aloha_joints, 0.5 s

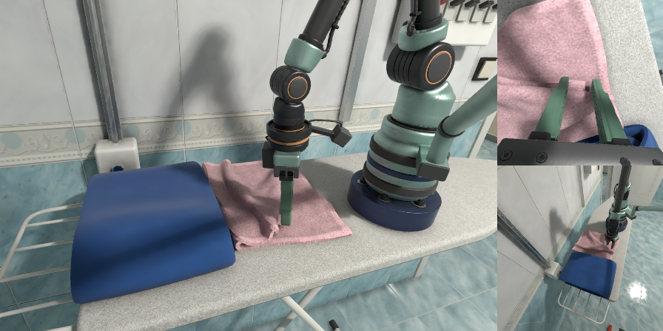R joints -46 16 140 30 31, 177 182 921, -7 -8 -99, -26 96 -5, 32. Camera 69 610 1244, 36 -81 -47, -90 -43 5
[-0.799, 0.280, 2.446, 0.522, 0.540, 0.39]

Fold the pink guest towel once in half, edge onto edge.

[-0.787, 0.393, 2.380, 0.498, 0.390, 0.39]
